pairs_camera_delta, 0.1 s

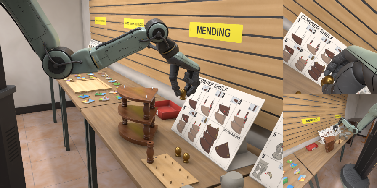R 157 -9 1045, 0 96 29, 93 -10 35, 19, tips 20 37 148, 31 75 150, 8 75 149, -14 52 67. Base. Camera 576, 0 -96 -29

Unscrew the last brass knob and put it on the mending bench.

position x=+19 y=+26 z=-31 rotation rx=+0.0 ry=+7.2 rz=+1.8 grip=-15 thumb thumb_x=+3 thumb_y=+17 thumb_z=-5 index index_x=-2 index_y=-9 index_z=-3 middle middle_x=+0 middle_y=-7 middle_z=-3 ring ring_x=+0 ring_y=+0 ring_z=+0 | base forward=+0 left=+0 turn_left=+0.0
